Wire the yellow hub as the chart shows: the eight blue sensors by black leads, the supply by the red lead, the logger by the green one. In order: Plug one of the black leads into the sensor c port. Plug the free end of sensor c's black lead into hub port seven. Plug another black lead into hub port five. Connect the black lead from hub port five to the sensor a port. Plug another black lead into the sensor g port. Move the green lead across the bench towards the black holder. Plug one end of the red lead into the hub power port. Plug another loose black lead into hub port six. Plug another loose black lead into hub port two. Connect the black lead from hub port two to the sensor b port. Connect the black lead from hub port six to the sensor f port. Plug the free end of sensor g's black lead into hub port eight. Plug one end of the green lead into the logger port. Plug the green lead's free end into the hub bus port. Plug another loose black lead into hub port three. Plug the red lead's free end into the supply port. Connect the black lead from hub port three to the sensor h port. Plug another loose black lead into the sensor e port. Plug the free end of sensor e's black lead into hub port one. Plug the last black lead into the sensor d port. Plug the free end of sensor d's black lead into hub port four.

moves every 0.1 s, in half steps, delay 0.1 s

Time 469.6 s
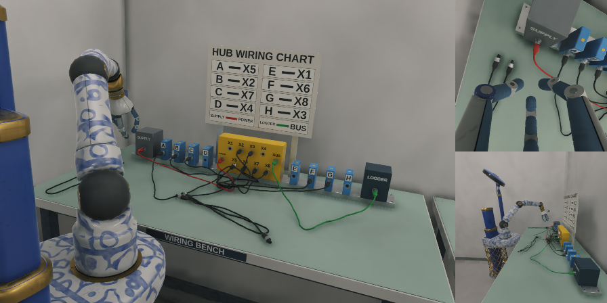C518 R414597597516594530586501450028t500478647i519511647m481511647e414533498

B501497500
B503487500
B506473500
B508460500
B511450500
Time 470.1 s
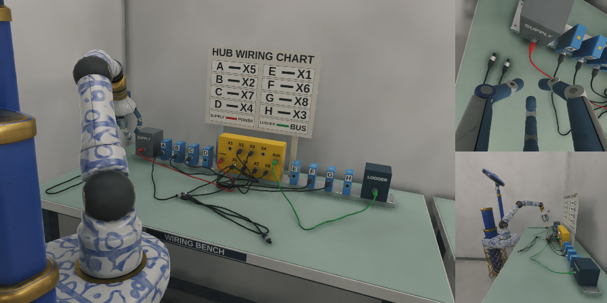C518 R418597595517594530586501450028t500478647i519511647m481511647e420534497

B512443500
B513440500
B513441499
B512448499
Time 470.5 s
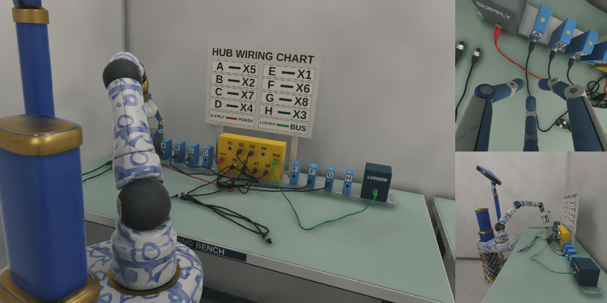C518 R441597587516594530586501450028t500478647i519511647m481511647e442534488

B509457500
B507468500
B504483500
hold
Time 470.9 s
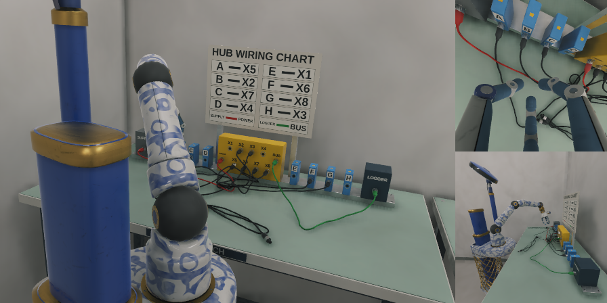C518 R459597580516594530586501449028t500478647i519511647m481511647e459534481

hold
hold
hold
hold
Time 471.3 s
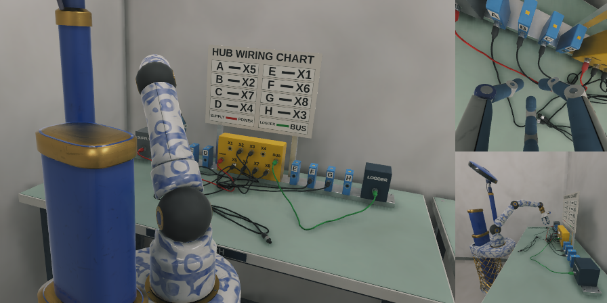C518 R460597579516594530586501450028t500478647i519511647m481511647e461534481

R502500498500498500500
R506498491497490496500
R515494481493478493500
R525492469488462490500
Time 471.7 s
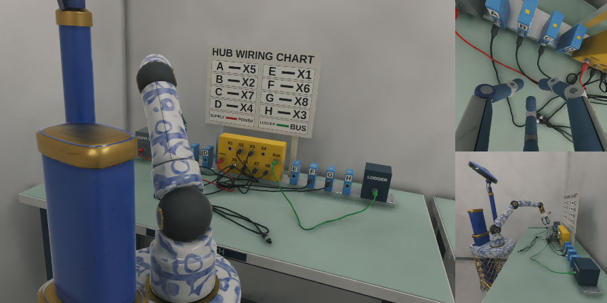C518 R460597579516594530588500452028t500478647i519511647m481511647e461533480

R535492457483448487500
R547492443479432484500
R553492434474420482500
R558490428474414482500
